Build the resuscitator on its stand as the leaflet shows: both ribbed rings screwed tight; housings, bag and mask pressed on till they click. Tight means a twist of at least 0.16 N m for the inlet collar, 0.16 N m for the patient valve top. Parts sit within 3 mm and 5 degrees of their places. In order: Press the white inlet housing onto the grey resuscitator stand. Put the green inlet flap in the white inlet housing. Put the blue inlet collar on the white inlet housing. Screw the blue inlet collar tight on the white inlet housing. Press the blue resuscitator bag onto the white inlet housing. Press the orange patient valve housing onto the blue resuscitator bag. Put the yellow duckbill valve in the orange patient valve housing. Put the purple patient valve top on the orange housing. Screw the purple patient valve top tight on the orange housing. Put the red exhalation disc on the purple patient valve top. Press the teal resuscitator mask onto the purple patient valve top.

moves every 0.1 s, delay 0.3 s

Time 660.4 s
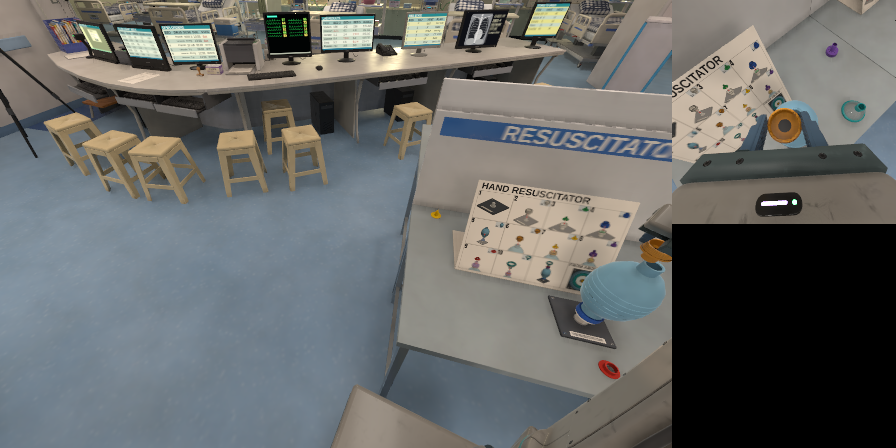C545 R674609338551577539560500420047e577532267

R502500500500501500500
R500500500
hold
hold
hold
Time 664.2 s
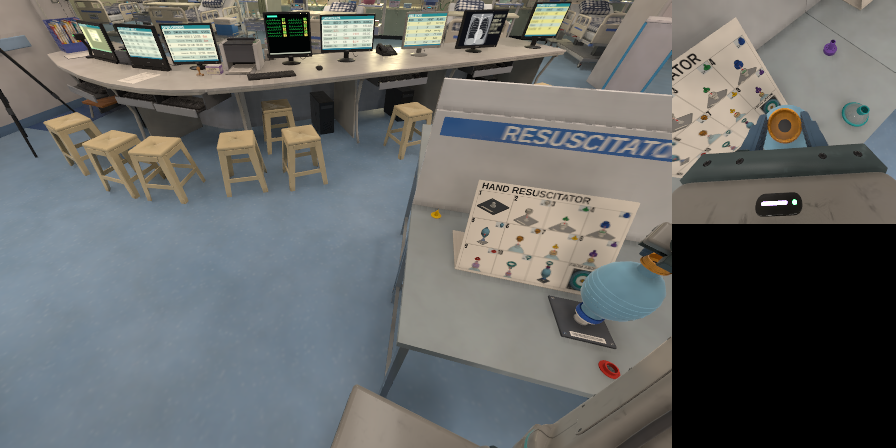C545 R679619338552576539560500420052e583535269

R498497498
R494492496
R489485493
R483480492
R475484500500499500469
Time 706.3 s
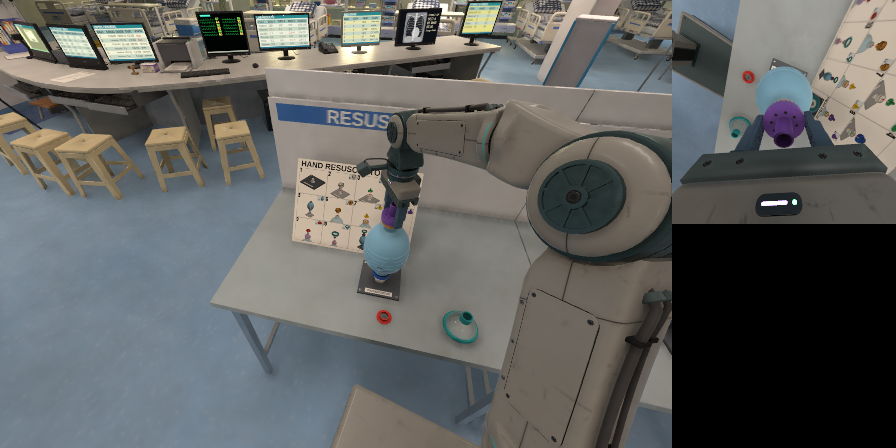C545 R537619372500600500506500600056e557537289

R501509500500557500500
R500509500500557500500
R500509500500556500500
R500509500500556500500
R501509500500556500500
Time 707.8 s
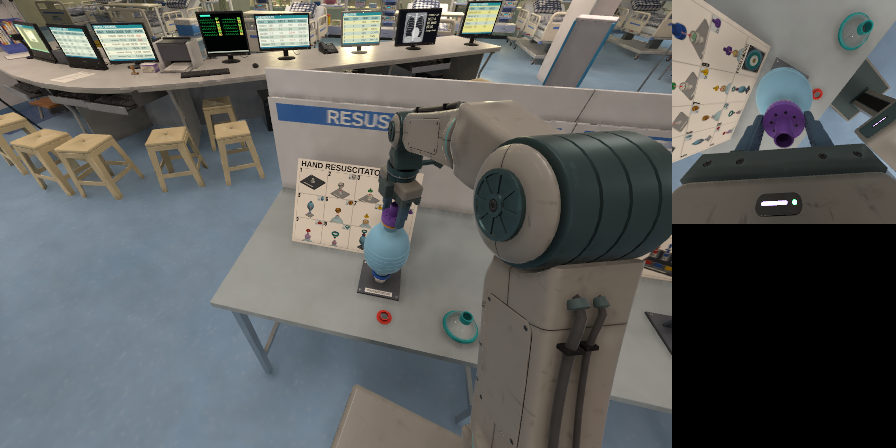C545 R537620372500600500517500402056e543536287

R500510500499557500500
R500510499499557500500
R500510499499556500500
R500510500499554500500
R500510500499545500500e487504502
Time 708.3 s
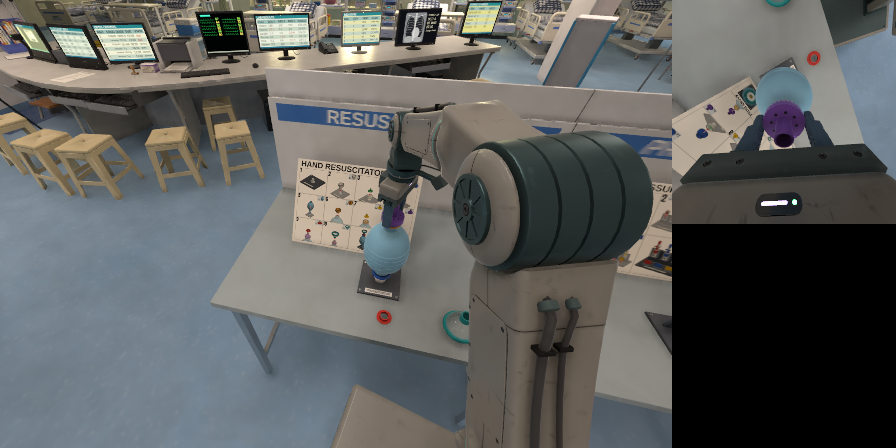C545 R537620372500600500426500433056e538536287

R500510499499534500500e482505502
R500506499499519500500e484503501
R500502500499508500514e491501500
R500501500499502501512
R500499500500499501500
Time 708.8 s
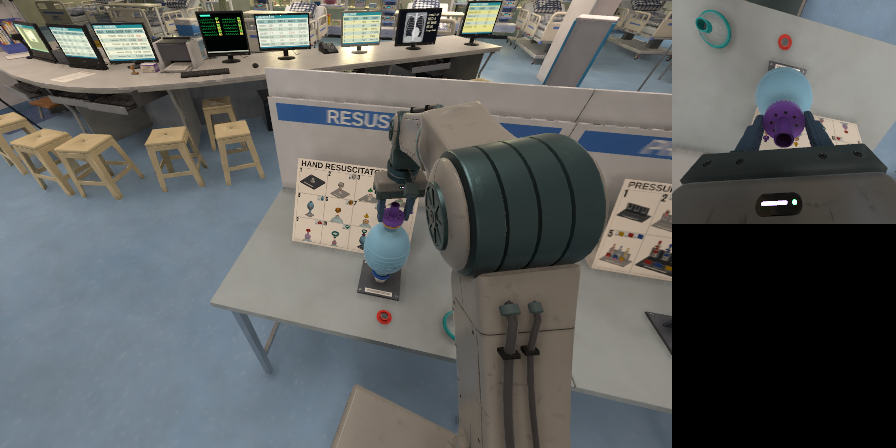C545 R537620372501600500400501496056e532537287

R500499499500492500500
R500500500500483500500
R500500500500467500500
R500499500501454500500
R500499500501448500500
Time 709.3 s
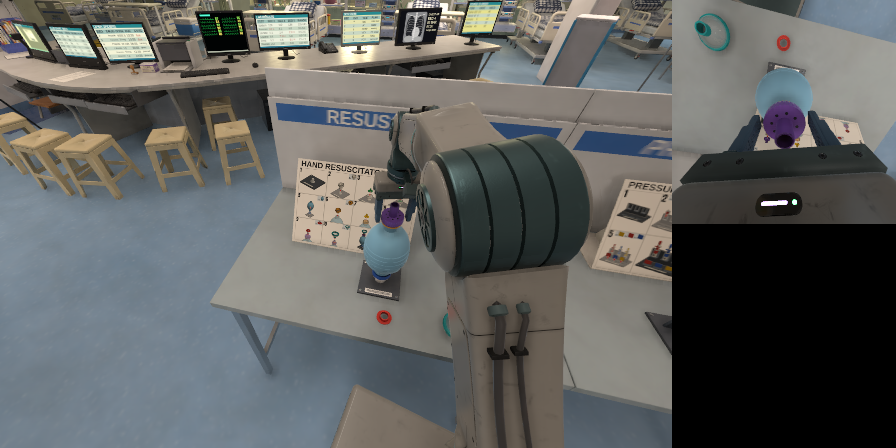C545 R537620372500600499402500480068e532537287

R500500500500446500500
R500501500500446500500
R501500500500446500500
R501499499500446500500
R500500500500446500500
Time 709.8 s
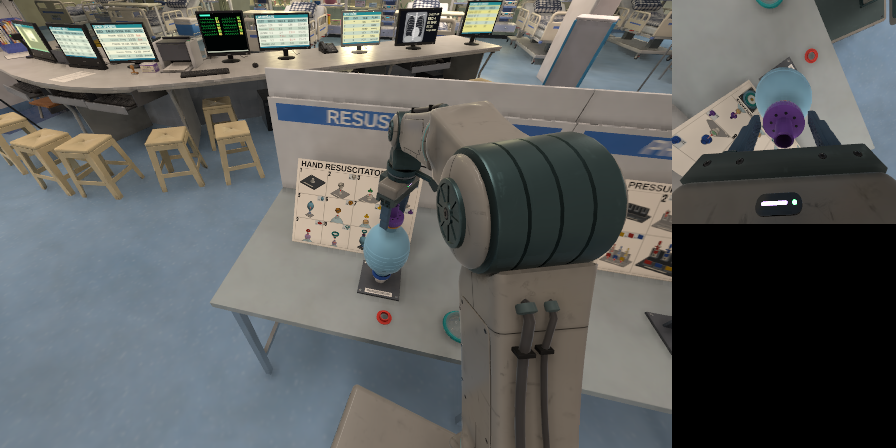C545 R537620372500600500451500413068e537536286

R500500500500446500500
R500500500500446500500
R500500500500446500500
R500500500500447500500
R500500500500447500500
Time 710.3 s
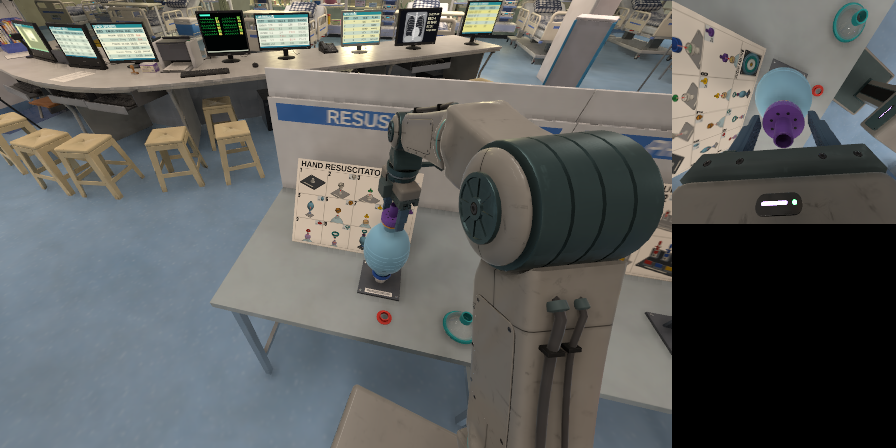C545 R537620372501600500553500415068e541536287

R500500500500446500500
R500500500500446500500
R500500500499446500500
R501500500499446500500
R501500500500446500500
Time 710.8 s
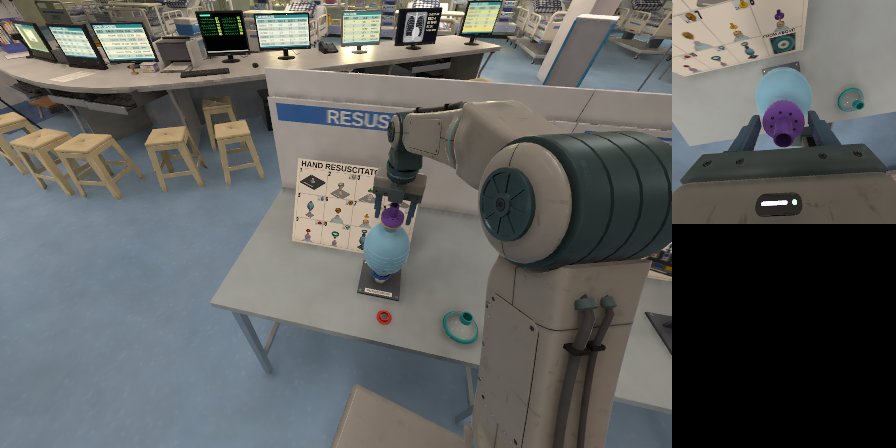C545 R537620372500600500599500487068e546536287

R500500500500446500500
R500500499500446500500
R500500500500446500500
R500500500500448500500
R500500500500456500500
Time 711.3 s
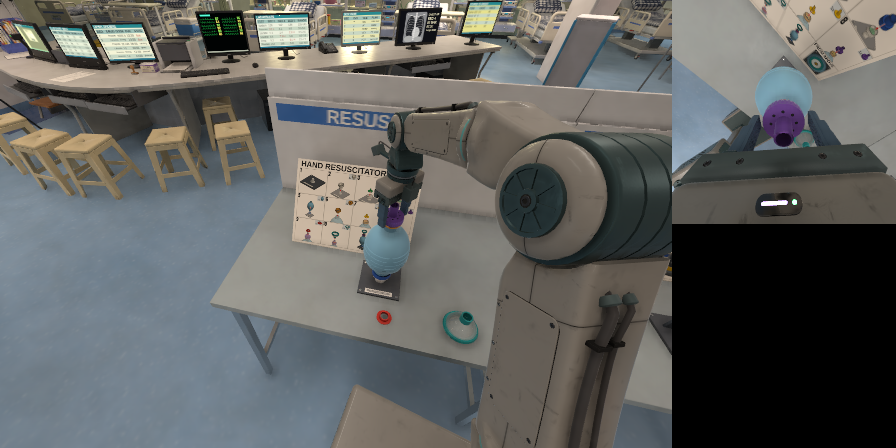C545 R537620372500600499566500575068e550536288

R500500500500467500500
R501500500500482500500
hold
R500500500
hold
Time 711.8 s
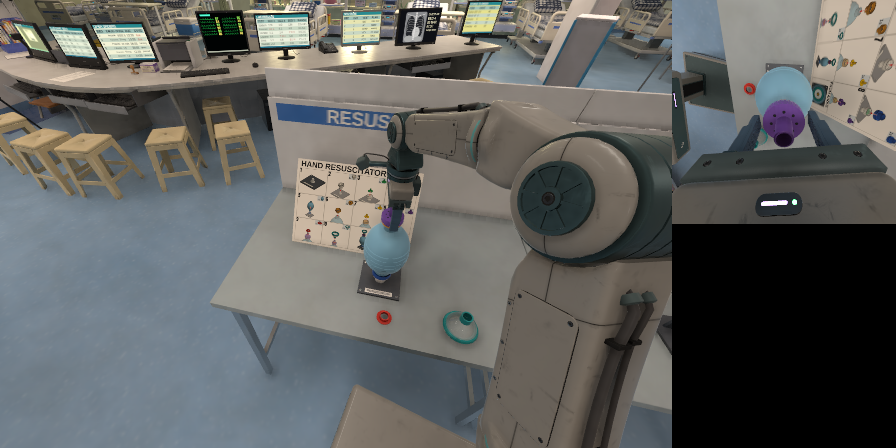C545 R537620372500600500504500600068e554536288

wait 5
R499500499500500500476
hold
hold
hold
hold
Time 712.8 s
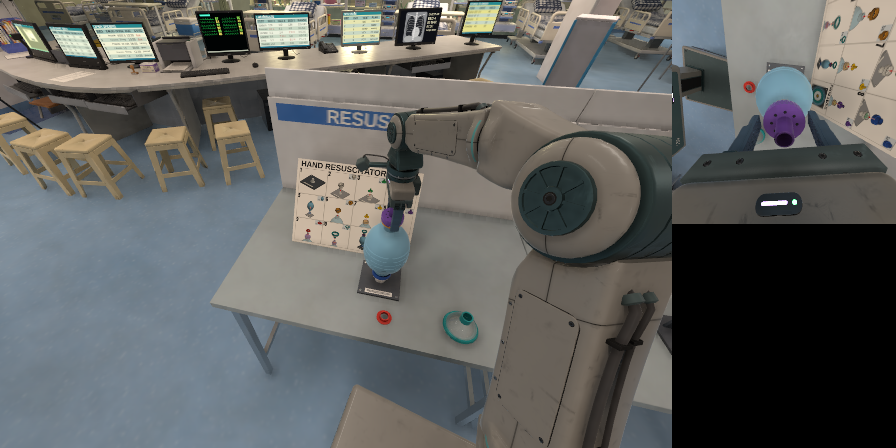C545 R537620372500600500504500600056e554536288

R500503500
R500506500500501500500
R500508500500508500500
R500509500500517500500
R500509500500532500500
R500510500500546500500
R500510500500553500500
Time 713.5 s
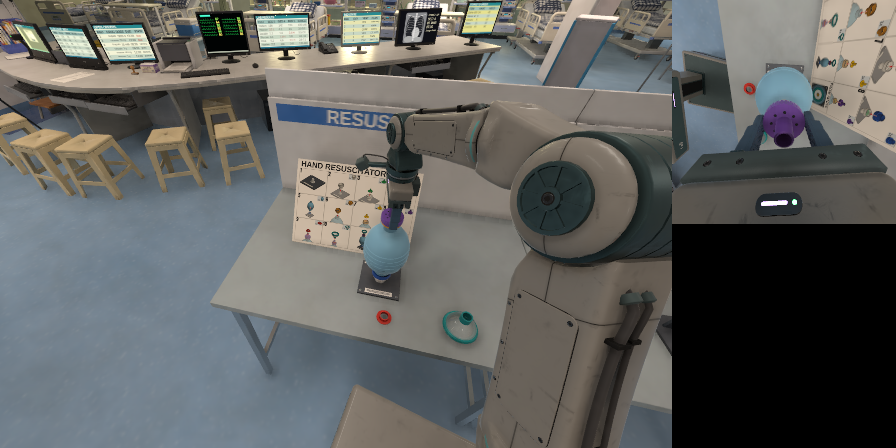C545 R537620372500600500515500599056e553536289

R500510500500554500500
R500510500499554500500
R500510500499555500500
R500510500500555500500
R500510500500554500500
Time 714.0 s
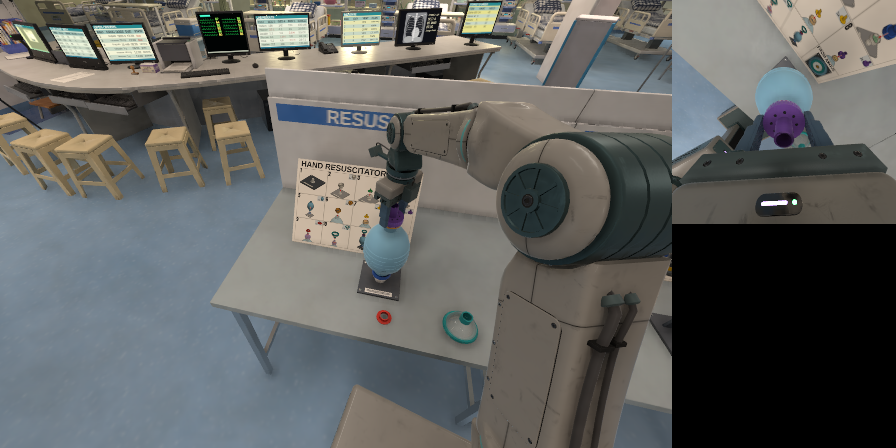C545 R537620372500600500586500550056e549536288

R501510500499554500500
R500510500499554500500
R500510500499554500500
R500510499499555500500
R500510499499555500500e487502501
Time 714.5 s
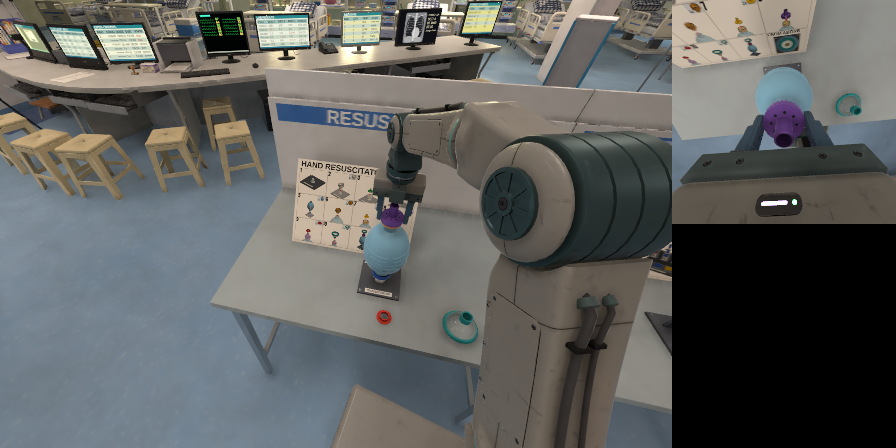C545 R537620372500600500590500457056e545536288

R500510500499554500500
R500510500499554500500
R500510500499555500500
R500510499499555500500
R500510499499554500500
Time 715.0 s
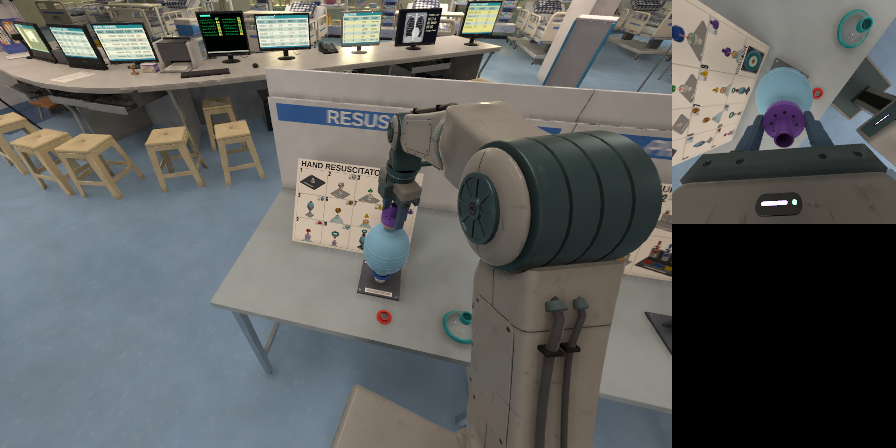C545 R537620372500600500506500400056e539536287

R500510499499554501500
R500510500499553501500
R500510499499545500500
R500510499499535500500
R500508499499522500500
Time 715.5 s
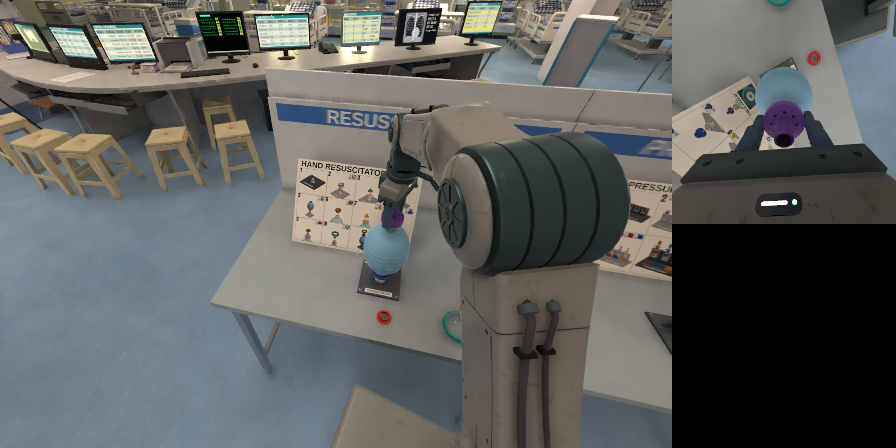C545 R537620372500600501428500430056e535537287

hold
hold
hold
R500505500
R500503500
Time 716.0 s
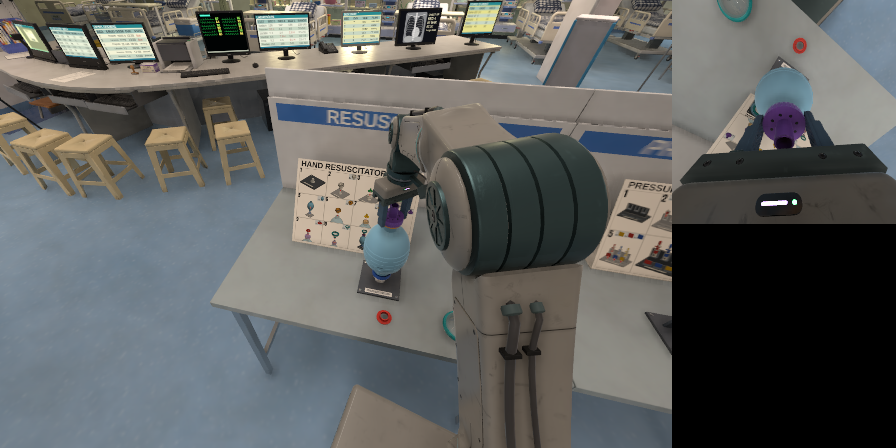C545 R537621372500600500411500454056e533537287

R500501500
R500499499
hold
hold
R500498500
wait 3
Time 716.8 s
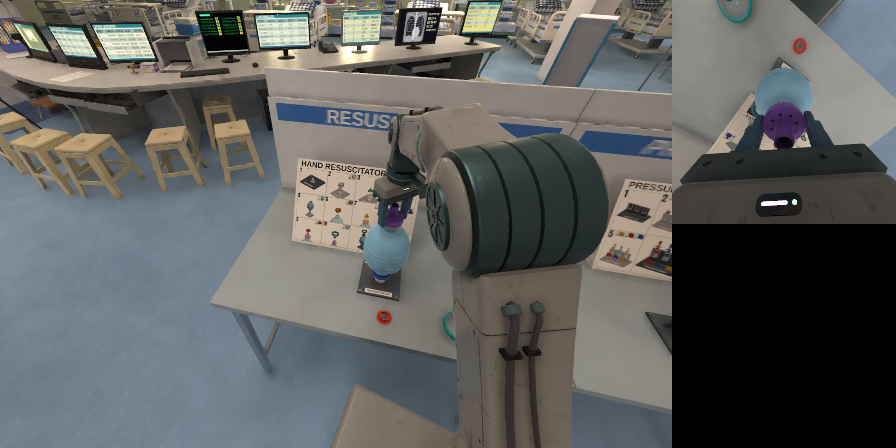C545 R537621371500600500411500454056e533537286

hold
hold
R500497499
hold
hold
R500497499500503500514
R500497499500503500512
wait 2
R500498500
R500492499
